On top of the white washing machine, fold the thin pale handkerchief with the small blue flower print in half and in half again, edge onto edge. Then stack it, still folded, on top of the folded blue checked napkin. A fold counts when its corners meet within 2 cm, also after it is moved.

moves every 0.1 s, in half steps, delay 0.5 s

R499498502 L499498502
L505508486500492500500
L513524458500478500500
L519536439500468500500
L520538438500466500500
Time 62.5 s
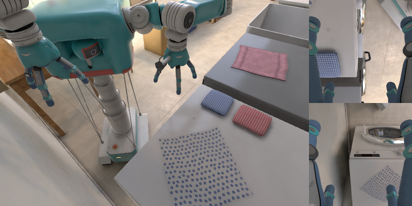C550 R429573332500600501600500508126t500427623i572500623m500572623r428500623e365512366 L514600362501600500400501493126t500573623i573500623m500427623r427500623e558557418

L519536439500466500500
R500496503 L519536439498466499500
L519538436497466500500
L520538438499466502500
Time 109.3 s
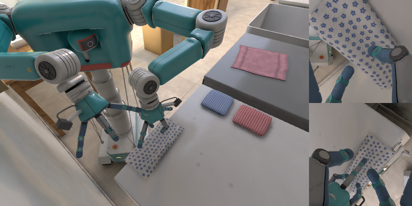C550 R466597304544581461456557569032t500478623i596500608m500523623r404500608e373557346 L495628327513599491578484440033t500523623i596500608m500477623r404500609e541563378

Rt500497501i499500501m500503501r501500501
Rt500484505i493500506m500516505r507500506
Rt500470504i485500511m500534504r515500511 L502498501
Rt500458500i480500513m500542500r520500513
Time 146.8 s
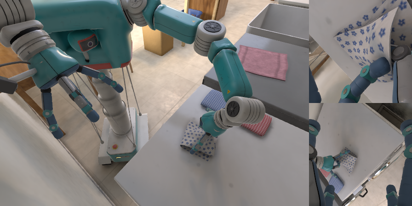C550 R463564300547581465453557567126t500427623i573500623m500573624r427500623e376541349 L534634327467590529582543463000t500522620i592500611m500531588r407500611e543572382

hold
Lt500500499m500494504
Lm500494508
Lm500492513
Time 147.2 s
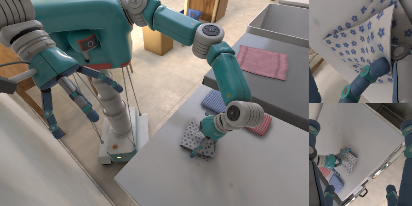C550 R464564300547581465453557567126t500427623i573500623m500573624r427500623e376541349 L534637325465590526581543461000t500522620i592500611m500531588r407500611e542574381

Lm500492511
Lm500492509
Lm500492508
Lm500492508
Lm500491507
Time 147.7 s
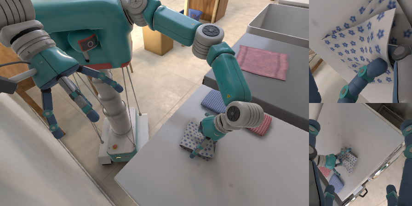C550 R464564300547581465453557567126t500427623i573500623m500573624r427500623e376541349 L534638324464590526581543461000t500522619i592500611m500527590r407500611e542575381

Lm500491507
Lm500491506
Lm500491506
Lm500491506
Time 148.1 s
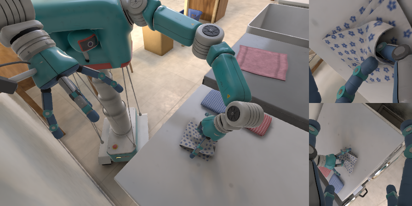C550 R464564300547581465453557567126t500427623i573500623m500573624r427500623e376541349 L534638324464590526581543461000t500522619i592500611m500518604r407500611e542575381

Lm500490505
Lm500490505
Lm500490504
Lm500490504
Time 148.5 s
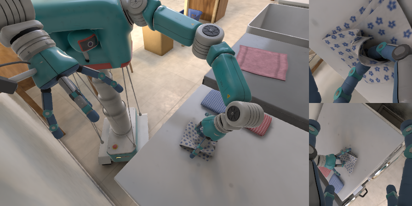C550 R464564300547581465453557567126t500427623i573500623m500573624r427500623e376541349 L534638324464590526581543461001t500523619i592500611m500508611r407500611e542575381

Lt500501501m500490504
Lt500499502
Lt500494505m500509497
Lt500495505m500509497
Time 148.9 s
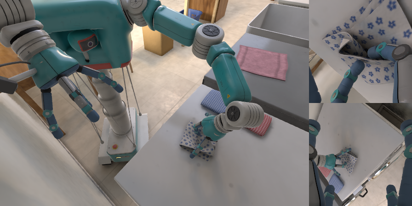C550 R464564300547581465453557567126t500427623i573500623m500573624r427500623e376541349 L534638324464590526581543461011t500522619i592500611m500499616r407500611e542575381

Lt500493504m500510497
Lt500488499m500509496
Lt500488498
Lt500492497
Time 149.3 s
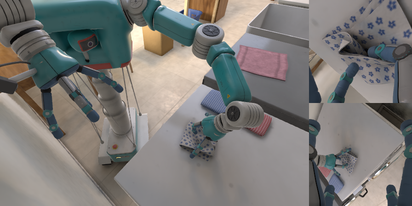C550 R464564300547581465453557567126t500427623i573500623m500573624r427500623e376541349 L534638324464590526581543461021t500522621i592500611m500488621r407500611e542575381

hold
hold
hold
L508490497495506506500
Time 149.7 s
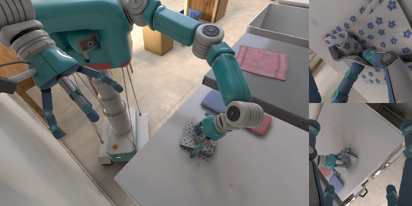C550 R464564300547581465453557567126t500427623i573500623m500573624r427500623e376541349 L534638324464590526581543461000t500511624i592500611m500499617r407500611e542575381

L518484492488512511500
L522482490484516512500
L523482489482518514500
L521484489481518513500
L515486492481516513500
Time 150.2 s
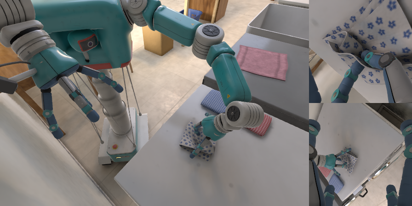C550 R464564300547581465453557567126t500427623i573500623m500573624r427500623e376541349 L534638324464590526581544460000t500511625i592500611m500499617r407500611e542575381

L512490495484514510500
L507494498488510508500
L503496500493504505500
hold
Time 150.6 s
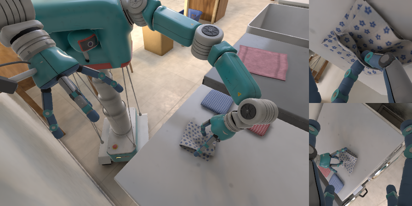C550 R464564300547581465453557567126t500427623i573500623m500573624r427500623e376541349 L539634321458588520570546446000t500511625i592500611m500499617r407500611e541574380

hold
hold
hold
L503504497500504497500
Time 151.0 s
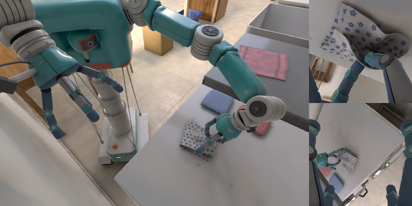C550 R464564300547581465453557567126t500427623i573500623m500573624r427500623e376541349 L541633320453587515562544435000t500511625i592500611m500499617r407500611e541574379

L508510494501508496500
L508514491505508494500
L505514494508506491500
L501512496508502488500
L500508497508500488500
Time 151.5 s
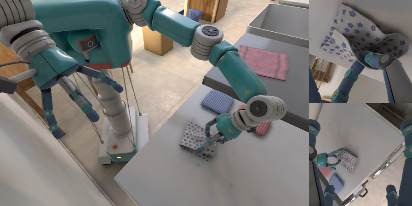C550 R464564300547581465453557567126t500427623i573500623m500573624r427500623e376541349 L541633320453587514561544434000t500511625i592500611m500499617r407500611e541575380

L500508500508500491500e451502465
L499504502507500492500e444502461
Le462500477
hold
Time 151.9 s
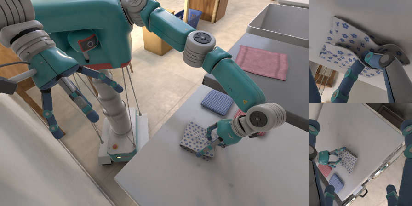C550 R463564299547581465453557567126t500427623i573500623m500573624r427500623e376541349 L543637318458589521560544433000t500511625i592500611m500499617r407500611e533575371

hold
hold
Lt500504499m500491506
Lt500509499
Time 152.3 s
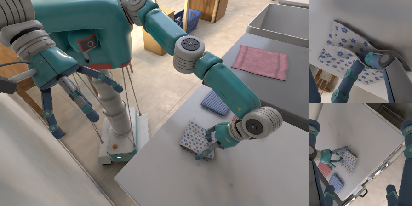C550 R463564299547581465453557567126t500427623i573500623m500573624r427500623e376541349 L543638318464590525563543436000t500511625i592500611m500499617r407500611e523576364

hold
hold
hold
hold
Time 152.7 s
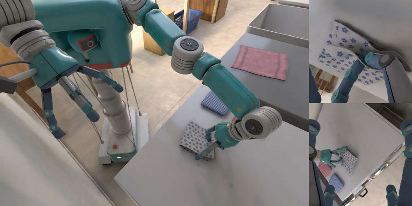C550 R464564300547581465453557567126t500427623i573500623m500573624r427500623e376541349 L543638318464590525563543436000t500511624i592500611m500499617r407500611e521576363

hold
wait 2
L505498497498498496500e538498526
L508496497497494492500e568494547
L510496501495492490500e558492543
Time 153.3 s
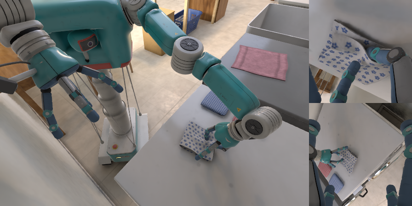C550 R464564300547581465453557567126t500427623i573500623m500573624r427500623e376541349 L543638318464590525563543436016t500520624i592500611m500490623r407500611e522576363

L514492491491490486500e538490533
L513490488490490481500
L508478491489490479500
L500466500489490479500
L485456511489490479500e549472551
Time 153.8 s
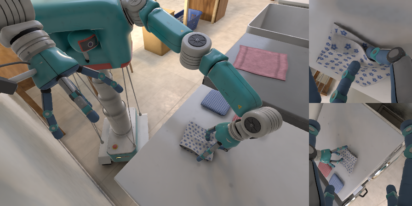C550 R463564300547581465453557567126t500427623i573500623m500573624r427500623e376541349 L544639317467591524566540436016t500520624i592500611m500490623r407500611e529575368

L467454519490488478500
L455462527489486477500
L448474532487486478500
L462486525492492488500
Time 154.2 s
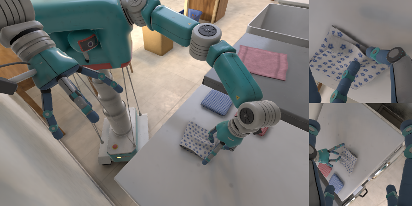C550 R464564299547581465453557567126t500427623i573500623m500573624r427500623e376541349 L547636315480597513576524439016t500520624i592500611m500490623r407500611e538572376

L482494511
L496498502500500500500
hold
Lt500497500i503500498m500493500r497500497
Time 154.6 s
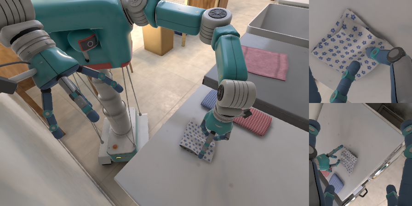C550 R463564300547581465453557567126t500427623i573500623m500573624r427500623e376541349 L540627318497600503584504446016t500520624i592500611m500490623r407500611e548564388

L502504504t500505500m500485500
L505514507t500507500i503500498m500484500
L508522509r498500499
L508526509
